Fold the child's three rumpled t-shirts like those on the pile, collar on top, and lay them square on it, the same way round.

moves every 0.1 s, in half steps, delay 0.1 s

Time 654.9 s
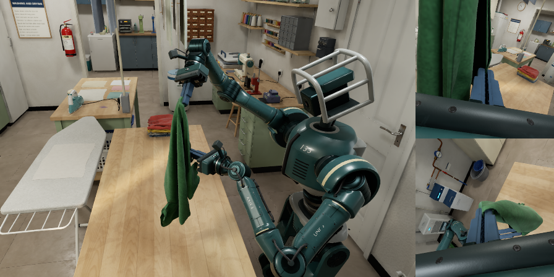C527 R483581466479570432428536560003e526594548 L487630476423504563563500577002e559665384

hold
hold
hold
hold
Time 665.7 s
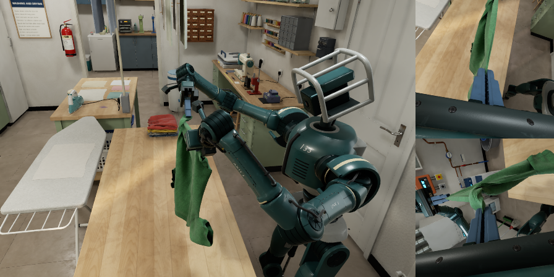C527 R486605496510558419495581558003e528617578 L496605438480567571596500527002e557619374

R499500504499522469500
R497500504501522470500
R497498506501522470500
R497498506501522468500
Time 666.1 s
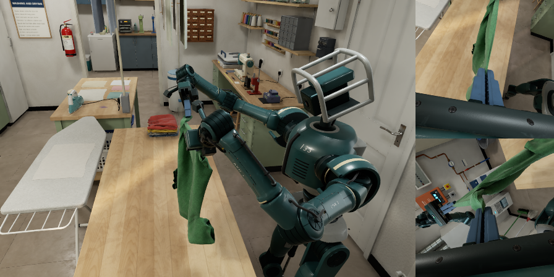C527 R486605496511556418518580557003e529617579 L496605438480567571596500527002e557619374

R499500506501522468500
R497500506501522470500
R497500506501522470500
R495500505499522467500
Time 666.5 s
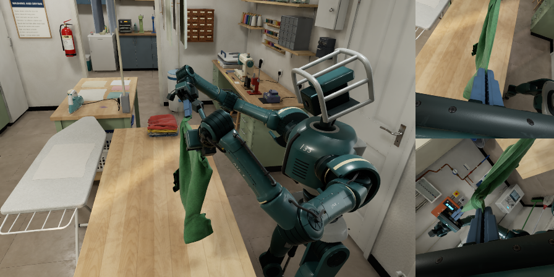C527 R486605497511553416543574553003e530618580 L496605439480567571596500527002e557619374

R497500506501522470500e510494512
R497500506501522470500
R497498506501522470500
R497500506501522468500
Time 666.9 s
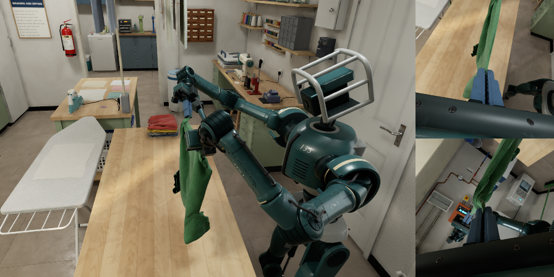C527 R485605497510551414565562544003e531617582 L496605439480567571596500527002e557619374

R497500508501520468500
R497498508501518468500
R497500508501518468500
R499502508501518468500
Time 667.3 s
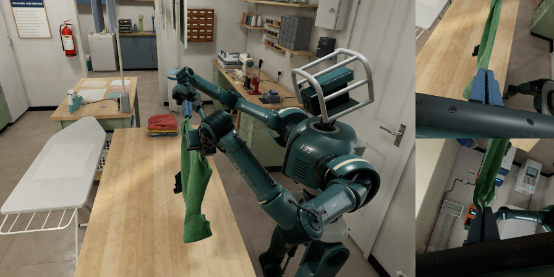C527 R485604497511549413582545535003e532617583 L496605439480567571596500527002e557619374

R499502508501518468500
R499502506501518468500
R497500506501518466500
R497498506501518466500e507490507
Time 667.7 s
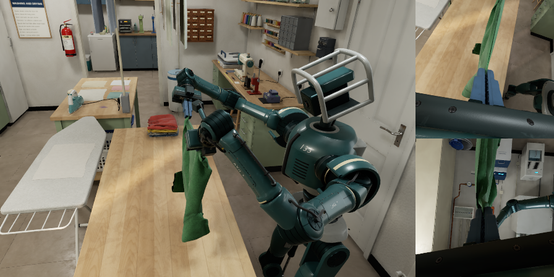C527 R485605498511546412594524524003e532617584 L496605439480567571596500527002e557619374

R499498506501518468500
R499500508501518468500
R497502508501518466500
R495500507501518468500
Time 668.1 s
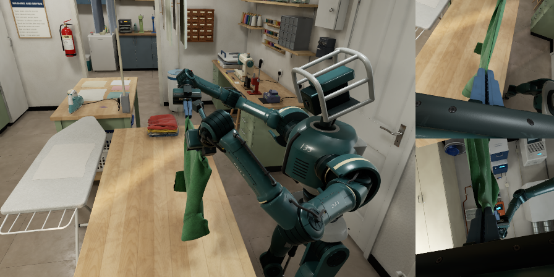C527 R485605498511544411599501513003e533616585 L496605439480567571596500527002e557619374

R497500506501518468500
R499500506501518466500
R497500506501516466500
R497500506501516468500
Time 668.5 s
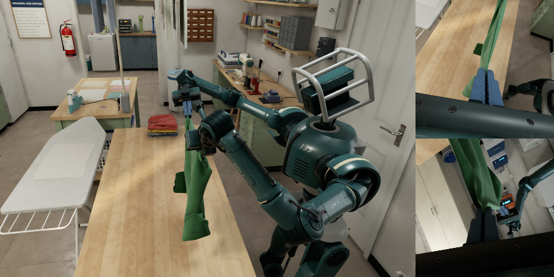C527 R484605498511542410597477501003e534616586 L496605439480567571596500527002e557619374

R497500506500514472500
R497500506501512478500
R497500506502510486500
R497500506501506492500
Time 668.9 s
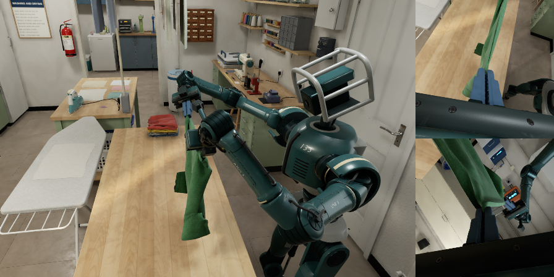C527 R484605499510540409591460493003e535616587 L496605439480567571596500527002e557619374

hold
R497500506501502496500
hold
hold
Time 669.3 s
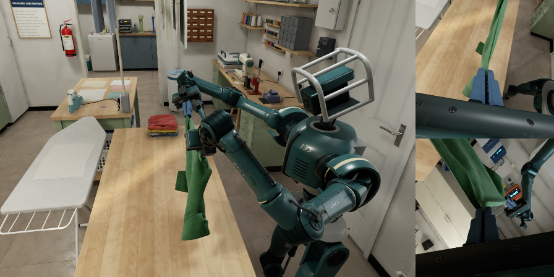C527 R484605499510539409590458491003e535616588 L496605439480567571596500527002e557619374

hold
R497500504
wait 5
R491500503502502502500 L492498497500498500500
R485500504502504502500 L483498495502496502500
R473500504501508504500 L468498497503492505500
R459498506501512508500e499490494 L455498501503486507500
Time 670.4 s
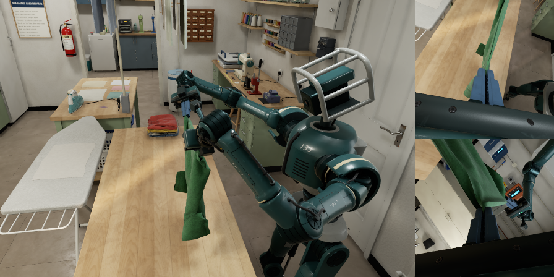C527 R482605499508540409591459490003e535616587 L494605439479567571596500528002e556619375

R439498503502516512500 L439498503505482509500e492496513
R425496502501520516500 L425496502508478511500
R419498499501522516500 L417496501508476513500
R419500501499522516500 L417498499508476513500
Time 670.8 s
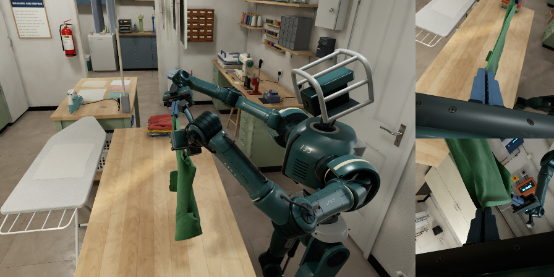C527 R469604498493540409592468479003e533614584 L480604439466562571591505540002e554618378

R417500503499524518500 L417498499508476513500
R414498505501524518500 L415500497508474515500
R415500503504524515500e485488469 L414502495503476517500
R417502501504524513500 L414506493499480520500
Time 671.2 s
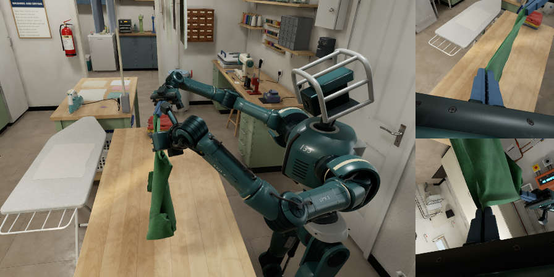C527 R452604498475538411591479465003e529614578 L463604439449555566583511555002e550618383

R417504501504524513500 L414506493497480522500
R417508499502522512500 L416510493497480522500
R417514499502524510500 L418512495495482521500
R421520500504524511500 L422516496495482521500e485500534
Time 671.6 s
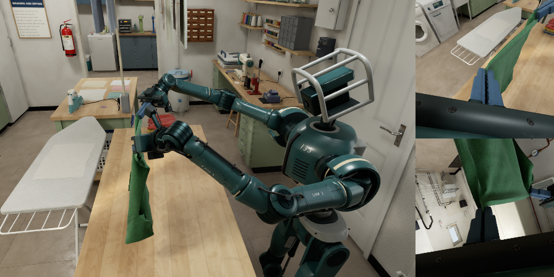C527 R435605497459536417587487452003e525613569 L446606438434548558573524564002e546618391

R433524502504526513500 L434522496494478523500
R451528502504526513500 L452528495492478525500
R489538506503518507500e511506532 L488542500491488519500
R527550510502506498500 L522550503491498509500
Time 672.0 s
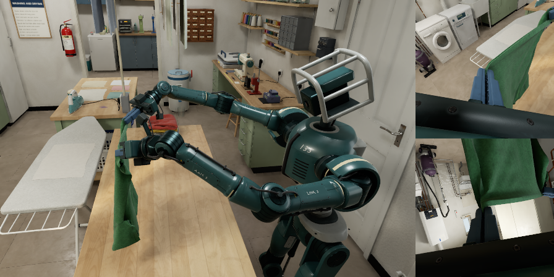C527 R423611496443535426578495438003e522614563 L434612438421540546560538570002e543620395

R548554514 L545554507491502503500
R556552515501500496500 L553554510491502503500
R555554513501498494500 L553554508491504503500e530526448
R551554510499496492500 L553552508492504501500
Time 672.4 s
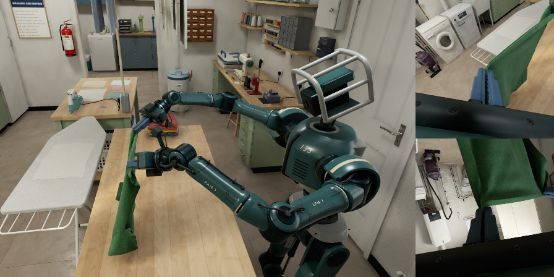C527 R433622499443536426578494437003e527617576 L443623440420541544560544567002e548628385

R551558510498496490500e527514545 L558554507492504501500
R555556511498496490500 L559554509491506503500
R559556511495496491500 L562554508490506502500
R559558511496496489500 L560554507490504502500
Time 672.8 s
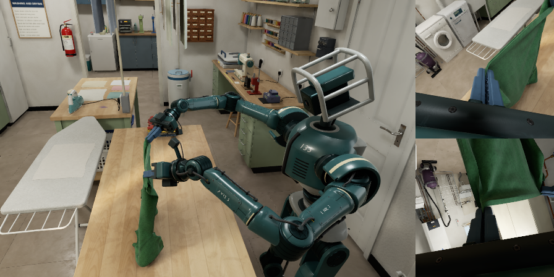C527 R445634501448539424579488440003e533620586 L455634442421543544561549561002e555632376

R555556513496496489500 L555554511490504502500
R550552514496496489500 L553554512490506502500
R551552512496494489500 L553556510490506500500
R553552510496494489500 L555556509490506500500
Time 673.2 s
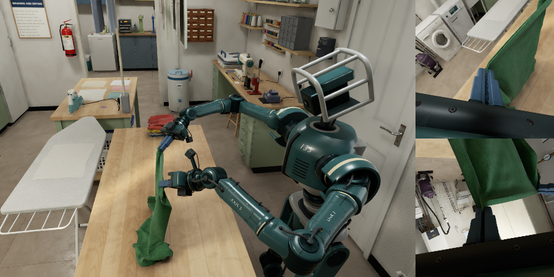C527 R456645503453540421580480443003e540625594 L466645445422546543563555555002e560637370

R553552510496496489500 L556556507490506502500
R553550510496496487500 L556554507490504502500
R553550510494496485500 L553550508490504502500
R553552512493498481500 L549548508489504504500
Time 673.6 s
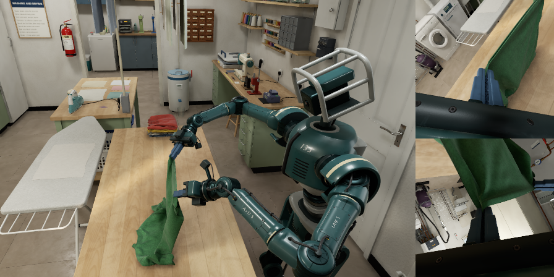C527 R467656505460541418580472447003e546630600 L478657447423548542564560549002e566642366

R553556512493498481500 L551550510489506504500
R553556512493498481500 L555550511489506504500
R551554510493498481500 L557552511489504504500
R549552510493496481500 L557556509489504504500
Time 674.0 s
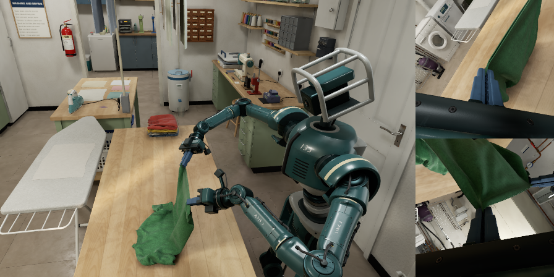C527 R478667508466541415576459449003e552634604 L489667449423549541564565541002e571648364

R551554510493496481500 L554558506489504504500
R551554508493498481500 L551556508490506502500
R555554509493498481500 L551554510490506502500
R555552511493498481500 L553554510489504504500
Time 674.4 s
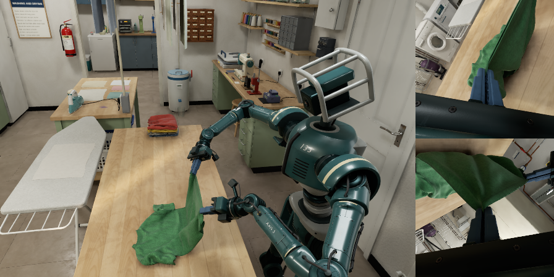C527 R489679510474541413570446453003e557637607 L500679451423550540563570534002e577654363

R555554513493498479500 L553554510489504504500e518528499
R553556510494498477500e515506506 L553552510487506504500
R553558510494498475500 L552554506487506504500
R551556512494498475500 L552556504487506504500
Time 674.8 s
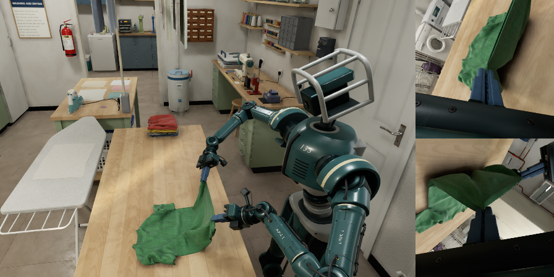C527 R500691512481540410561433457003e562640609 L512691454423551539562575525002e581660362

R551558512494498473500 L556558507487506504500
R549556512494498473500e514524502 L557556509487506504500
R549554508496500473500 L553552508487504504500
R553554508496500473500e516526502 L553552508487504504500
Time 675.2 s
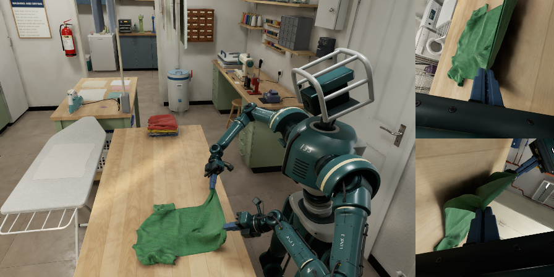C527 R511703515490539409547421461003e564643609 L523703456423552537561578515002e587667363

R553550510494498473500 L553550508487506504500
R555550513494498471500e516524501 L553548510487506504500
R555546513496498471500 L555544511487506504500
R557546511500498472500e514518500 L555542511487508506500
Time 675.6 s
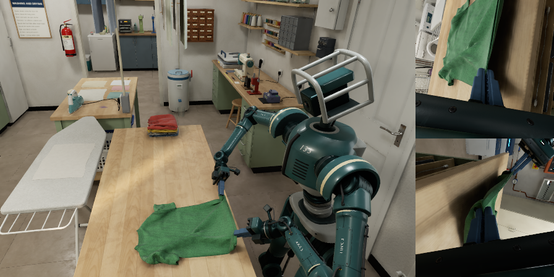C527 R523714517499537407530412464003e567648610 L535713458423553535559581506002e592674365

R549536508502498476500 L549534510487508506500
R544528505501500478500 L539526508489506504500
R530516505500500486500 L525516506493502503500
R517510505499498492500 L516510502496502501500
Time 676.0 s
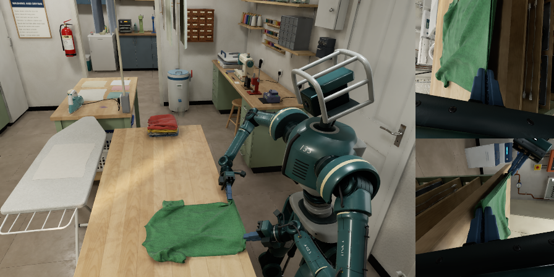C527 R533721518506538408514408463003e569650610 L544720460423553535556583496002e597678367

L508506499
R502500502500500498500
hold
hold
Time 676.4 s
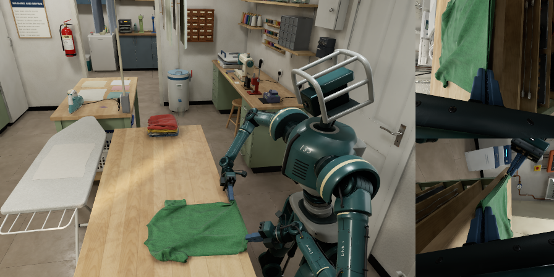C527 R534722519507537408512408464003e570651610 L546721460423554535555583495002e598679368

hold
E500508
E500532
E500561
E500583
E500584
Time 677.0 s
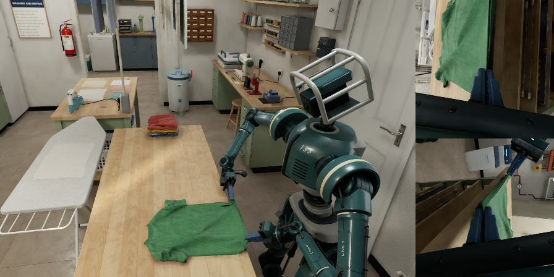C527 R534722519507537408512408464003e570650610 L546721460423554534555583495002e598679368

E500563
hold
hold
hold
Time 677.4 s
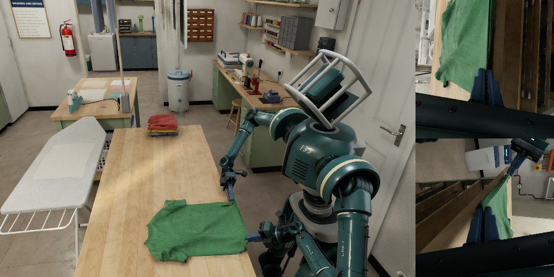C527 R534722519507537408513408464003e570650610 L546721460423554534555583495002e598679368

hold
hold
hold
R500500500500500500516 L500500500500500500516
hold
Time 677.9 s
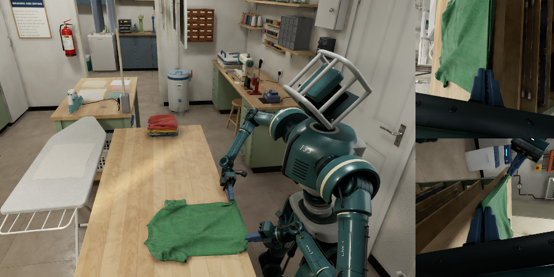C527 R534722519507537408513408464003e570650610 L546721460423554534555583495003e598679368

hold
hold
hold
hold
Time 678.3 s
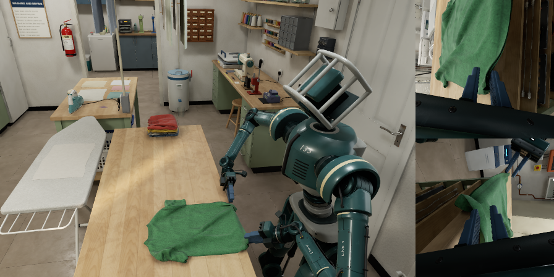C527 R534722519507537408513408464019e570650610 L546721460423554534555583495018e598679368

hold
hold
hold
R500500502 L502500498500502500500
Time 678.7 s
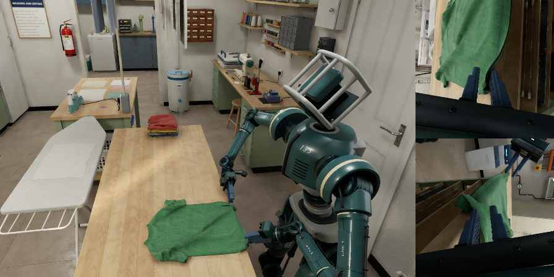C527 R534722519507537408512408464019e570650610 L546721460423554534555583495018e598679368

R499498506 L505498497502504498500
R500496514500500502500 L509496495505510497500
R499494522 L511494494507516495500e502462472
R499492530500498502500 L516494490511522494500
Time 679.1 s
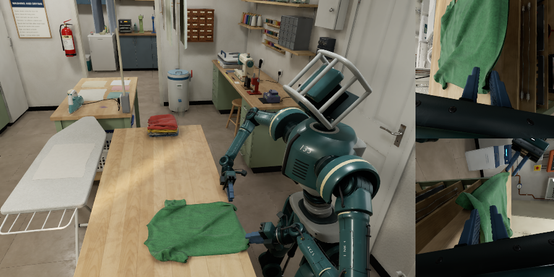C527 R534721521507537408513408464019e570650610 L547720460426554540556582494018e599677366

R499490532499498504500 L518492491513524492500
R500488524499496508500 L514490490511522492500
R500486514500494510500 L509488493509518491500
R498486510503492519500 L505490495508510489500
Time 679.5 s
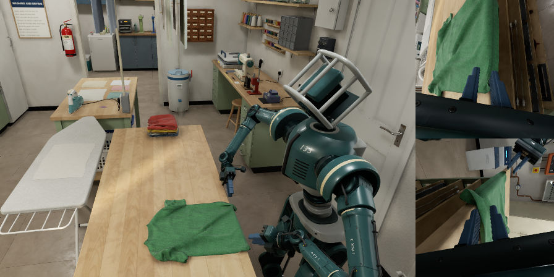C527 R534719527507537407518408464019e572646612 L550718457436554555559580491018e601666358

R497486508506492525500 L503492496508504489500
R497488506506490529500 L500492498506500489500
R497486504506490529500 L500490498504498488500
R497488504506490529500 L498490498504498488500
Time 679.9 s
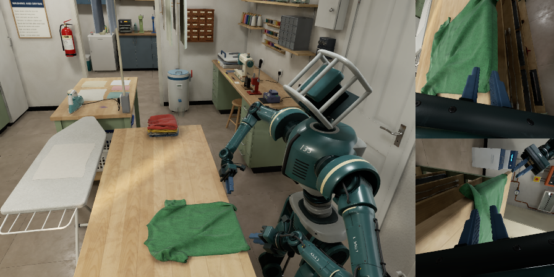C527 R533716528506542409537415463019e574642613 L550716457442556560566575494018e602661356

R495488503506490529500 L499492496506498489500
R495486503506490529500 L499492496506498489500
R497484504506490529500 L498492498504498488500
R496484501506490529500 L496490499504498488500
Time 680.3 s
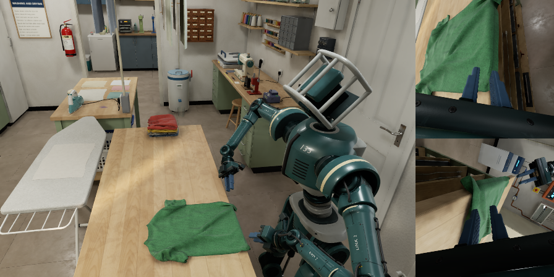C527 R532713529503546411557427463019e575639614 L550715456446558561572570498018e601658355

R494484499506490529500 L494488499506498489500
R494482501506490529500 L492490497506498489500
R494482501506490529500 L490490496504498488500
R493482503506490527500 L488490496504498488500
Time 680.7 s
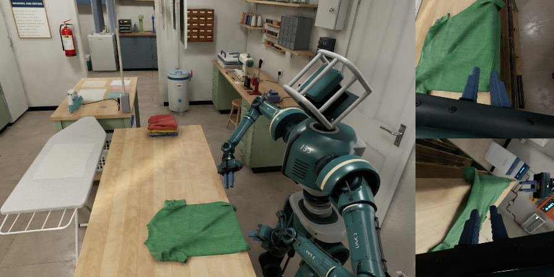C527 R531709529499550413574442466019e577635615 L549712456450560562577563501018e599655354

R491482503504490527500 L488488496506498489500
R492484501504490525500 L488490496506498491500
R492486499503492519500 L490492496503498492500
R494490499502496512500 L494496499
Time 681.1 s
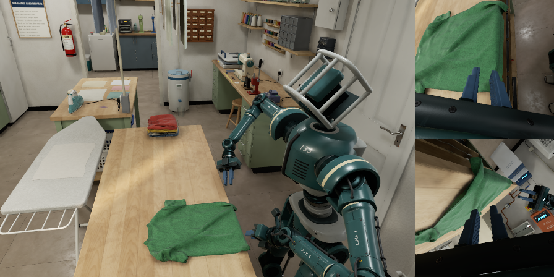C527 R530705529495552415586459470019e578631615 L546710455454561564582557505018e597652353

R496494499501498508500 L496498499500500498500
hold
hold
hold
R498498500502498502510 L498498500500498498510
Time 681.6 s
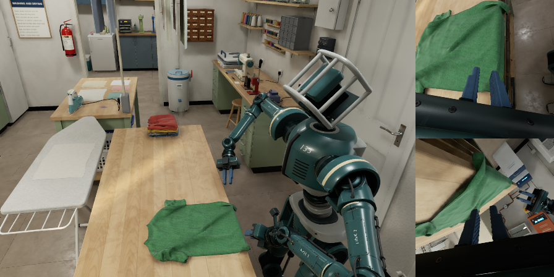C527 R529704529494552415589463471019e579630615 L546710455454562564583556505018e596650353

R496496499503498505500 L494498499501496496500
R494494499505494509500 L490496496501492494500
R490492498508492513500 L487496494502488490500
R484488498511488520500 L481492493502484486500
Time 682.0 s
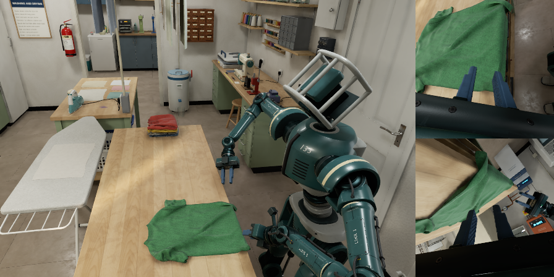C527 R528703529494554416591469473029e579630615 L544709454454563562584553509028e595650353

R480486499514484525500 L475490492502480484500
R478486499514484527500 L473490492505478483500
R474484498514484527500 L475490492505478483500
R476484496514484527500 L473488492503478482500e477488504
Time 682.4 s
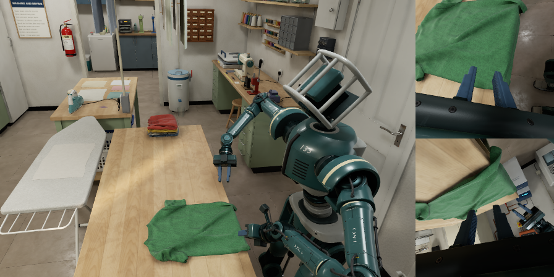C527 R524700528492561421598488481029e579630615 L539707452453567558588542523028e593649354

R476486496514484527500 L473488492503478482500
R474486496514484527500 L473490492503478482500
R474486498516482529500 L473488490503478482500
R474486498516482529500 L475488490503478482500
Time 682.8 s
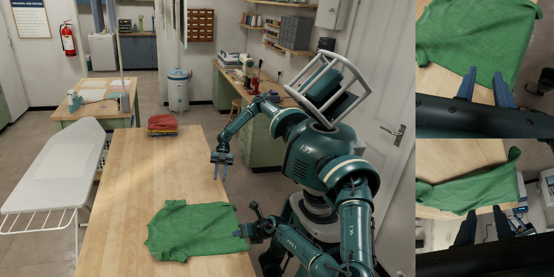C527 R519697527489567427599510494029e577632615 L533705450453572551588529538028e588647355

R474490498514484527500 L475488492503478482500
R474490498514484527500 L475490492503478482500
R476488498514484527500 L473488492503478482500
R476486498514484527500 L475490492505478483500
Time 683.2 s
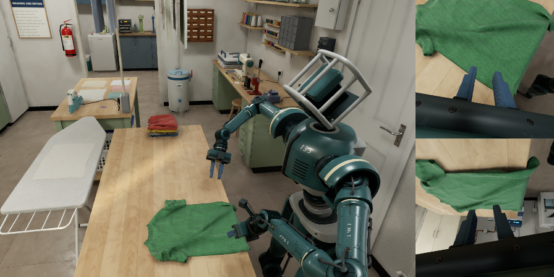C527 R513695527483572432595530508029e575634614 L528702448455577546583517553028e584646356

R474488496514484527500 L475490490505478483500
R472490496516484525500 L475490490502476484500
R472490496517482521500 L473490490502476486500
R474490496519480519500 L473488490502474488500
